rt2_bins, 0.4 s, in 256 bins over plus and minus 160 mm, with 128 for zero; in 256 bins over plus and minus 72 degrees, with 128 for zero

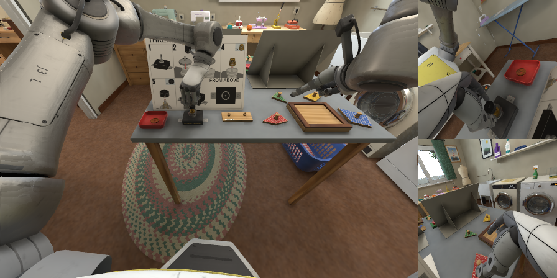R 565 -261 980, 61 35 -71, 49 -87 -1, 50, tips 11 5 134, 16 97 136, 6 47 80, -11 43 71. L 606 109 879, 0 1 -100, 92 -40 0, 20, tips 14 -26 134, 16 -76 135, 7 -47 77, -11 -44 71. Base. Head 5 46. Camera 135 4 1180, 69 6 -72, 8 -100 0

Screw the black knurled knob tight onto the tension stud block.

0 128 128 128 128 128 128 132 128 128 128 128 128 128 128 128 128 128 128 128 128 129 128 128 128 211 207 128 128 128 128 128 128 128 128 130 128 128 128 128 128 128 128 128
